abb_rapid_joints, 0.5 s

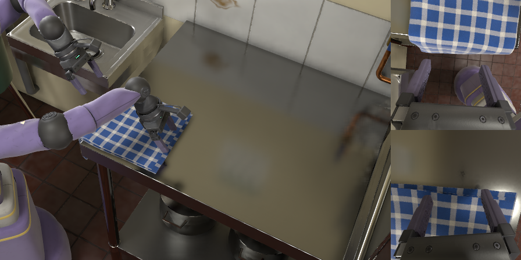R joints 121 21 -118 54 -87 73 64, 564 -190 918, 39 -24 -89, -53 -84 0, 68. L joints 117 41 -84 117 -90 70 -145, 397 22 964, 41 -41 -82, -71 -71 0, 68. Torso joints 228. Camera 323 -962 1949, 24 58 -78, 95 -30 6
T_ROB_R: MoveAbsJ [121.2,21.2,-117.9,54.4,-87.0,73.2,64.2], vmax, fine, tool0;
T_ROB_R: g_MoveTo 68.0;
T_ROB_L: MoveAbsJ [116.7,41.3,-83.9,116.9,-90.1,69.9,-145.1], vmax, fine, tool0;
T_ROB_L: g_MoveTo 68.0;
Set_torso [227.6];

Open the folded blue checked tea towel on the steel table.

T_ROB_R: MoveAbsJ [117.3,13.5,-119.6,40.6,-88.0,76.4,71.3], vmax, fine, tool0;
T_ROB_L: MoveAbsJ [116.7,41.3,-83.9,116.9,-90.1,69.9,-145.0], vmax, fine, tool0;
